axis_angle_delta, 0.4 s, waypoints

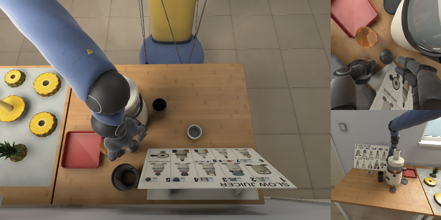R 901 -154 132, 0 1 -100, -76 65 1, 52, tips 0 -38 177, 15 36 178, -15 36 178. Base. Camera 1046 -14 855, -35 -2 -94, -1 100 -2

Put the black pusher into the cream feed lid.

position: 0.2 0.2 -3.3; rotation: -0.52 -0.85 0.09 0.1; gripper: 5.2; thumb: 0.0 0.0 0.0; index: 0.0 0.0 0.0; middle: 0.0 0.0 0.0
base: 0.0 0.0 0.0
